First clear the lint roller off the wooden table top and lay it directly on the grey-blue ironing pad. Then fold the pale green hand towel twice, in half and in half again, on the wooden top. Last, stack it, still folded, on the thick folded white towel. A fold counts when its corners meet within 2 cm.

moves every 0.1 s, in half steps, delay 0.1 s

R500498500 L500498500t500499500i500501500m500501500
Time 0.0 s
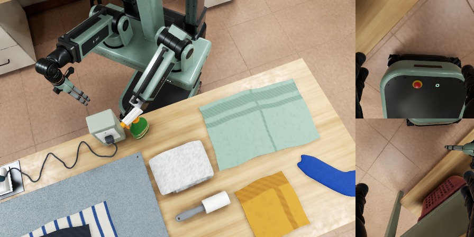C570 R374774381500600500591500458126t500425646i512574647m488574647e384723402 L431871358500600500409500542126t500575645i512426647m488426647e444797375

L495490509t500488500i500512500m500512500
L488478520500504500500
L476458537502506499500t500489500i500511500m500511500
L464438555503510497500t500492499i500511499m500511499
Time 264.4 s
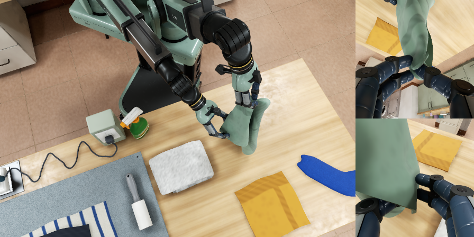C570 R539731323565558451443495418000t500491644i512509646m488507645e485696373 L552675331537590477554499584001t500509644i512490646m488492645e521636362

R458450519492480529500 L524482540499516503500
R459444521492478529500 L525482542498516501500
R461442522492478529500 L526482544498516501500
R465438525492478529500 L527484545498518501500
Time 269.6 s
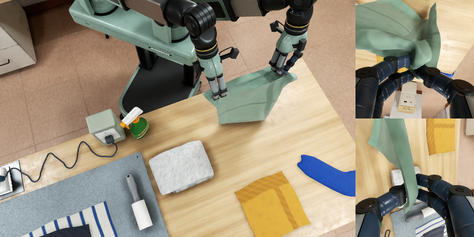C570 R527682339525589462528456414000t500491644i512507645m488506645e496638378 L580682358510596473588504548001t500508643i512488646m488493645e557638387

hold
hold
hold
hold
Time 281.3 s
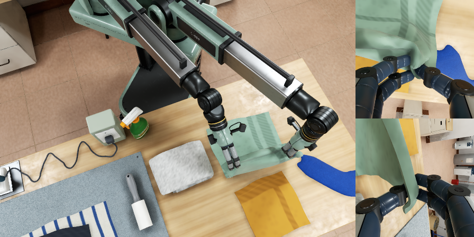C570 R543727291534559427513420442000t500491644i512506646m488506645e506691356 L599734305504599487590502543001t500509644i512487646m488493645e581676332

R490536534511498500500 L495530532509504505500
R489544549517498500500 L494540545510504509500
R487552559519498499500 L493546552513506512500
R487554561521498498500 L492548555515506511500
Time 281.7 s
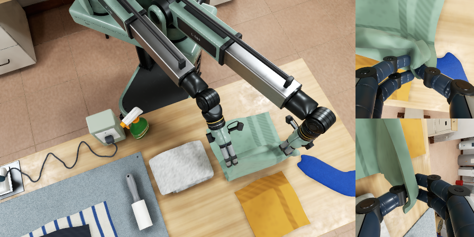C570 R542733296535563430513423437000t500491644i512506646m488506645e505694358 L598739309500600491591504541001t500509644i512487646m488493645e581680333

R486556563522498500500 L492550557515506511500
R486556562522496500500 L490550556515506511500
R486556563521496498500 L490550556516508513500
R486558562520496496500 L491548553517510515500
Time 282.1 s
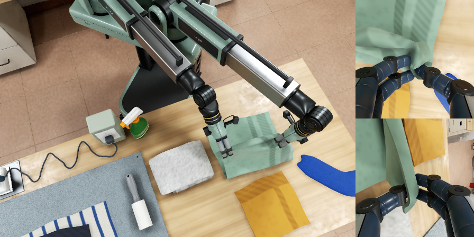C570 R540743307536570439514431429000t500491644i512506646m488506645e503698363 L597748318493600500592507538001t500508644i512488646m488493645e583687337

R486558563517496495500 L491546553517510515500
R486558562517496495500 L491546553516508513500
R486556562519496495500 L490546551516508513500
R487554559519496495500 L491544549516508513500
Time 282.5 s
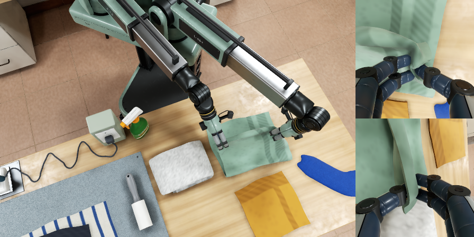C570 R539753317539575447514438423000t500491644i512506646m488506645e499704368 L595756328485598510593511535001t500508644i512488646m488493645e586694339

R488550556516498496500 L492540544515508511500
R488546552511498496500 L492534540514508509500
R489540547 L491530538514506507500
R490536545505500496500 L492528535513506506500
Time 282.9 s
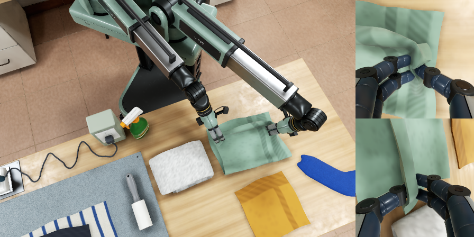C570 R537761326542578454513444418000t500491644i512506646m488506645e496709373 L594763335479596519594515531001t500508644i512488646m488493645e588702341

R492532540502500495500 L494524533513504506500
R494526533 L494520528510504505500
R494518522501500497500
hold
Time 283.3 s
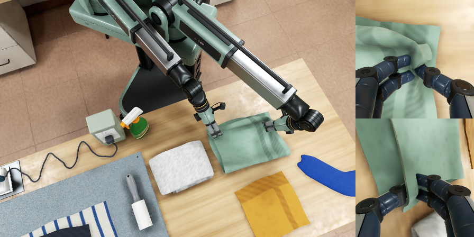C570 R536767333543578455512445417000t500491644i512506646m488506645e493714379 L593768341476594526594516530001t500508644i512488646m488493644e589707342

hold
L498498501
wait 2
R500486489 L501486491499500498500
R504472477498500501500 L504474477497498497500
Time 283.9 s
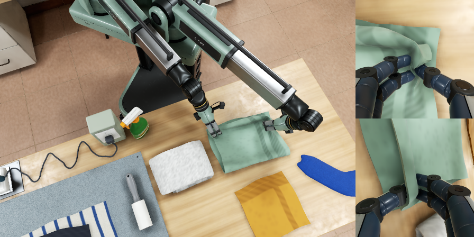C570 R536768334544578455512445417000t500491644i512506646m488506645e493716380 L593768341476593527594516530001t500508644i512488646m488493644e589708343

R507454458497500503500 L508458460491496495500
R508442445495500504500 L510446449488492492500
R511434435493502505500 L513438441487492490500
R511428431491502504500 L514432437485492489500
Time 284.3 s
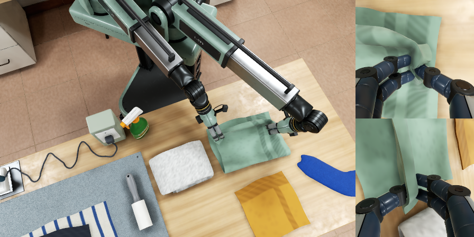C570 R538760326542578453513444418000t500491644i512506646m488506645e495711375 L595761335478595521594514532001t500508644i512488646m488493644e589703340

R513426428487502505500 L515432434482492488500
R510426427481504505500 L515432434482492486500
R511428429478504504500 L515434434481492484500
R510432432475504503500 L514436437481494484500
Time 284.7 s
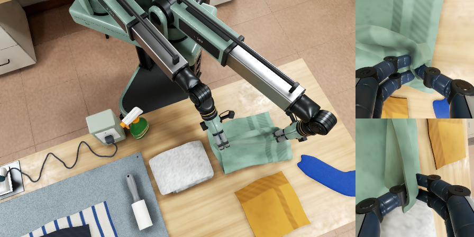C570 R540748314539575446514438423000t500491644i512506646m488506645e499702367 L598750323485598511593510536001t500508644i512488646m488493645e589692335

R509444436477504502500 L513446441482494486500
R509460441481504501500 L514458447485494489500
R510478442483504500500 L514476449487496490500
R510492449485502500500 L512488454490496491500
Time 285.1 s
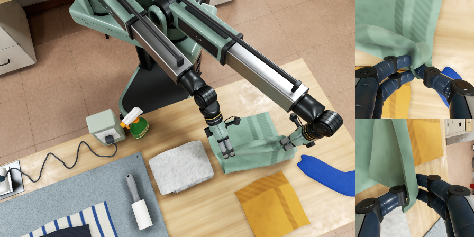C570 R542739303536568437513429431000t500491644i512506646m488506645e503697362 L600742313492600501592507538001t500509644i512488646m488493645e588683331

R504514473492500501500 L508508476497500497500
R497532503502500499500 L500526504505502502500
R489550537509500496500 L494546535514506507500
R484562558513498495500 L489556554517508510500
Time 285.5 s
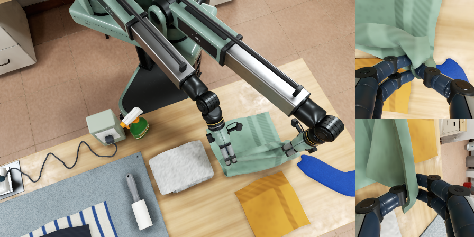C570 R543742299536566434513427433000t500491644i512506646m488506645e505699358 L601744309493600500592506539001t500508644i512488646m488493645e588683328

R482562563516498496500 L487558559520510512500
R483558560516498496500 L487554555518510512500
R485550555514498497500 L487550550518508512500
R486548553512498497500 L489546547515508511500
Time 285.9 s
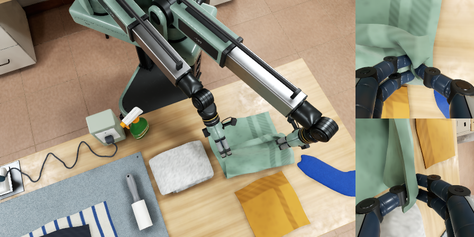C570 R541752309538570440512432427000t500491644i512506646m488506645e502706364 L599753318487599510593509535001t500508644i512488646m488493645e590692330

R487546550512496497500 L489546547515506511500
R487544550512496497500 L489544547515506511500
R487544550511498496500 L489544547515506511500
R487544550509498496500 L487542544515506511500
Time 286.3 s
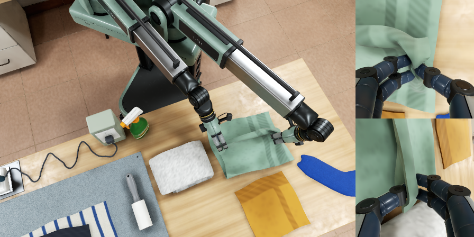C570 R539760317540574445512437424000t500491644i512506646m488506645e499711369 L597761326481596519594512532001t500508644i512488646m488493645e591700332

R489538543509498496500 L489536539513506510500
R491530536508498499500 L491530532511506506500
R492520523 L495518521506504504500
hold
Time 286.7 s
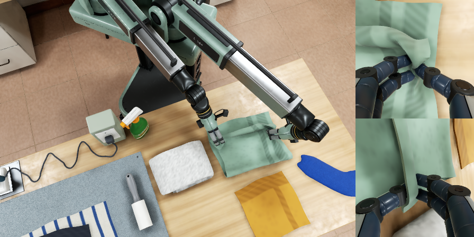C570 R538767324542575450512440421000t500491644i512506646m488506645e496716374 L596768333476593527594515530001t500508644i512488646m488493644e592707334

R497500503
hold
hold
R494504511 L494502511
R491510521 L490506523
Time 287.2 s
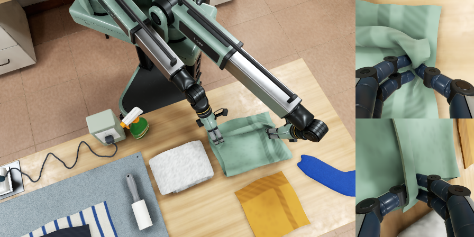C570 R538767325542576450512441420000t500491644i512506646m488506645e496716374 L596768333476593528594516530001t500508644i512488646m488493644e593709334

R488514530 L487510533
R488514530501500497500 L488510535
R488512530 L488510535
R489510526501500497500 L488510530
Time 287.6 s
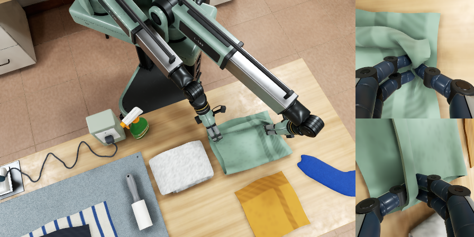C570 R536770330542576450512441420000t500491644i512506646m488506645e495718378 L594770339476593527594516530001t500508644i512488646m488493644e591710339

R492504518501500497500 L491506521
hold
hold
hold
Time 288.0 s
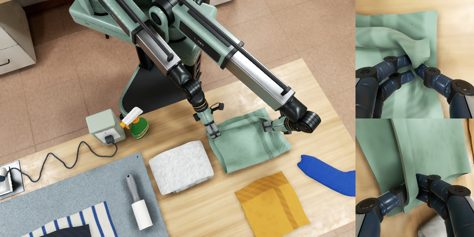C570 R536771333543575451511441420000t500491644i512506646m488506645e493720381 L593771342476593527594516530001t500508644i512488646m488493644e589711342

R503486490
R510470481
R519450467501500497500
R526438457
R531434447498500494500
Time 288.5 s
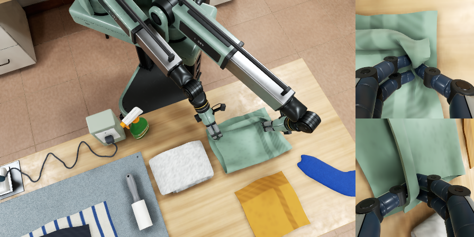C570 R537767330543575451511441420000t500491644i512506646m488506645e494716379 L593771342476593527594516530001t500508644i512488646m488493644e589711342

R536434443495502493500
R537438440494502491500
R539442440494504491500
R536452443493504492500
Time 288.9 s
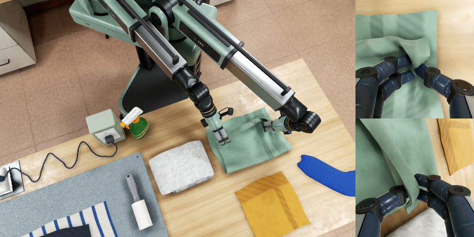C570 R544757321545573449508440420000t500491644i512506645m488506645e499709371 L593771342476593527594516530001t500509644i512488646m488493644e589711342

R530464450493504492500
R522482457491502495500
R511496468
R491518495499500503500
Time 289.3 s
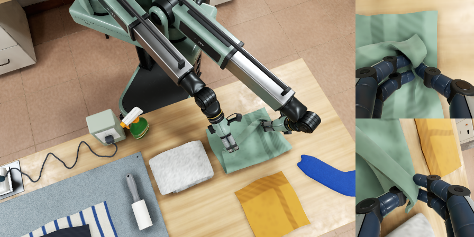C570 R550750312547569446504437423000t500491644i512505645m488506645e504706364 L593771342475593528594516530002t500509644i512487647m488493644e589711342

R470534523502498506500
R456548545505498507500
R450554554507498508500
R452558558507498508500
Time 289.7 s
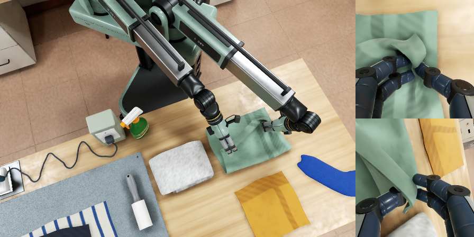C570 R547755314546571446506437423000t500491644i512505645m488506645e503709365 L593771342475593528594516530001t500509644i512487646m488493644e589711342

R457560555507498508500
R464552546
R473542536503498503500
R481534527
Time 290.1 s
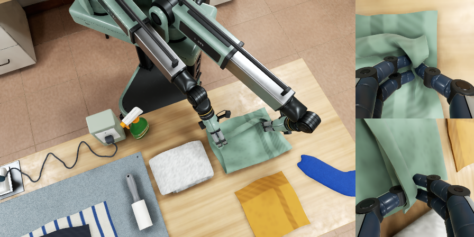C570 R540765323544574449509440420000t500491644i512505645m488506645e497715373 L593771342476593528594516530001t500509644i512488646m488493644e589711342

R487528520
R492520512
hold
hold
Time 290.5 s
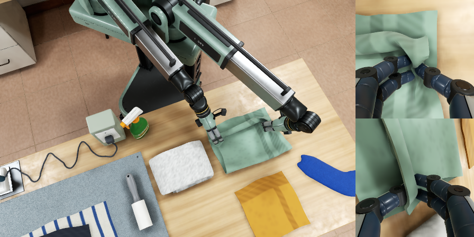C570 R538771327543575450510441420000t500491644i512505645m488506645e495720376 L593771342476593527594516530001t500509644i512488646m488493644e589711342

hold
R500484494501500502500 L502484493499500496500
R501466487 L503468486496498495500
R503440475501500502500 L507444474493496492500
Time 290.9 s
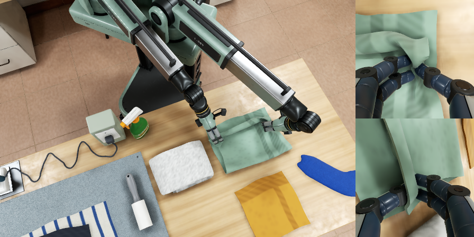C570 R538770326543575450511441420000t500491644i512505645m488506645e495720376 L593770341476593527594515530001t500509644i512488646m488493644e589711342

R505422468499500503500 L508428465488494492500
R507410457495500504500 L510416455485492489500
R509410447491502506500 L512416448482492488500
R510414438485502506500 L513418441482492486500
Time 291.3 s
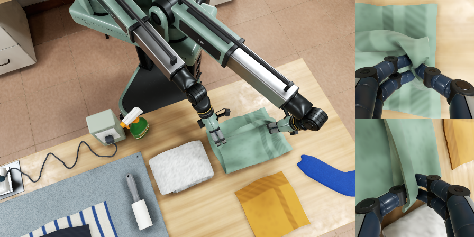C570 R539757321542575449512440421000t500491644i512505645m488506645e497710371 L595759335481596520594512533001t500509644i512488646m488493644e588701341

R511418431483504505500 L512424437481490484500
R511426431481504505500 L513430435481490484500
R510434434481504505500 L513436439481492484500
R510450438481504505500 L511452442484494487500
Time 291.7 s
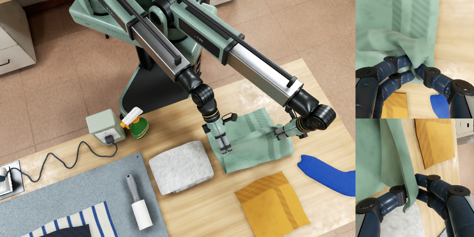C570 R541744309538572441513433427000t500491644i512505645m488506645e501700365 L597746324488599508593508537001t500509644i512488646m488493645e587688338

R510468442484504502500 L510466449487496490500
R511488446486502501500 L510484453488496492500
R508504456487502501500 L509498462
R499526487496500500500 L501520491500500500500
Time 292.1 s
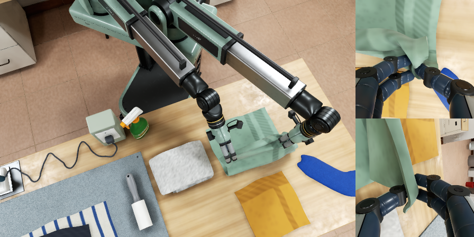C570 R544739299535567434513427433000t500491644i512505645m488506645e505697359 L599741315494600500592505539001t500509644i512488646m488493645e586682334

R490544523507500497500 L494540522509506505500
R482560552516498496500 L489554549515508511500
R480564564517498495500 L487560559518510512500
R480562564516496496500 L487558559518508512500
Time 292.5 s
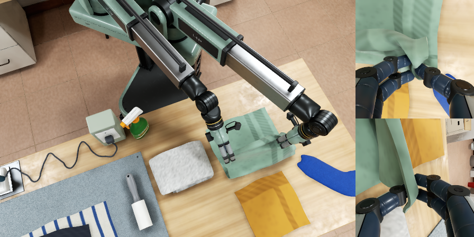C570 R543747302536568437512429430000t500491644i512505645m488506645e505702359 L599748318491599505593507537001t500509644i512488646m488493645e587687333

R482556559514496497500 L485554555518508512500
R484548553514498497500 L487548550517508510500
R486546551512498497500 L487546548517508510500
R487546550512498497500 L489544547515508511500
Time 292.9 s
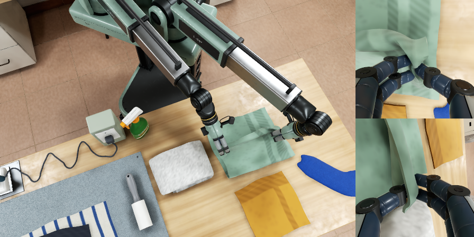C570 R540756312539572443512435425000t500491644i512505645m488506645e501708365 L596757327484598515594510533001t500509644i512488646m488493645e588696336

R487544550511498496500 L488544546515506511500
R487542548511498496500 L489542543515506511500
R487538544509498496500 L489538539515506511500
R490532534508498499500 L491530532
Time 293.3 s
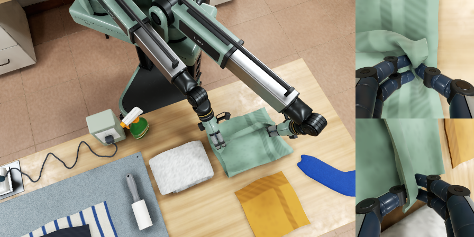C570 R539764320541575448511439422000t500491644i512505645m488506645e498713370 L594765335478595524594514531001t500509644i512488646m488493644e589704338

R493528526 L492524523506504504500
R494524517 L494520517
R494520513 L496518512
R495514509 L497512508
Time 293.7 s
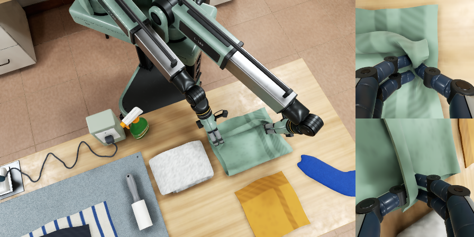C570 R538769324541576450512441420000t500491644i512505645m488506645e496717373 L593769339476593528594515530001t500508644i512488646m488493644e590709339

hold
L498500501
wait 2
R497496497t500515492i500491495m500490495 Lt500492496i500510496m500505498
R497494493t500506496i500498498m500498498 Lt500499499i500504498m500498500
